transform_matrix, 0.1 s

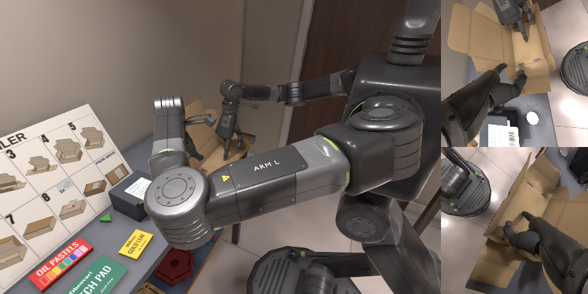R 449 -143 840, -3 -52 -85, 5 85 -53, 2, tips 55 74 95, 26 142 99, 5 40 64, -10 37 59, -24 37 54. L 469 171 901, -13 27 -95, -41 86 31, 0, tips 63 -76 89, 27 -144 96, 5 -33 71, -8 -26 73, -17 -29 89. Base. Camera 97 631 1364, 40 -74 -55, -88 -48 1
right matrix: -0.998 0.047 -0.034 0.449 0.058 0.849 -0.525 -0.143 0.004 -0.526 -0.850 0.840; gripper: 0.002; thumb: 0.055 0.074 0.095; index: 0.026 0.142 0.099; middle: 0.005 0.040 0.064; ring: -0.010 0.037 0.059; little: -0.024 0.037 0.054
left matrix: -0.903 -0.408 -0.134 0.469 -0.430 0.860 0.274 0.171 0.003 0.305 -0.952 0.901; gripper: 0.000; thumb: 0.063 -0.076 0.089; index: 0.027 -0.144 0.096; middle: 0.005 -0.033 0.071; ring: -0.008 -0.026 0.073; little: -0.017 -0.029 0.089
base: 0.000 0.000 0.000

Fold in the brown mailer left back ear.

right matrix: -0.998 0.050 -0.035 0.449 0.060 0.838 -0.543 -0.144 0.002 -0.544 -0.839 0.838; gripper: 0.003; thumb: 0.056 0.074 0.094; index: 0.025 0.146 0.094; little: -0.024 0.036 0.055
left matrix: -0.943 -0.314 -0.112 0.491 -0.334 0.886 0.322 0.185 -0.002 0.341 -0.940 0.893; thumb: 0.061 -0.075 0.090; middle: 0.005 -0.036 0.069; ring: -0.008 -0.028 0.069; little: -0.013 -0.029 0.085
